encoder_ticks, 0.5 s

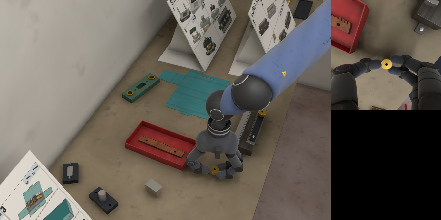R joints 149 18 -112 124 -55 45 -20, 505 42 24, 1 0 -100, -77 -64 -1, 17, tips 0 -21 158, 15 19 160, -15 17 159. Torso joints 237. Base. Camera 86 670 987, 50 -52 -69, -73 -69 -1
3741,2250,779,3454,1421,2555,1817,17,0,-21,158,15,19,160,-15,17,159,237,0,0,2048

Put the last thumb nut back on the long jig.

3786,2252,765,3425,1420,2613,1589,2,0,-16,156,15,13,157,-15,13,158,237,0,0,2048
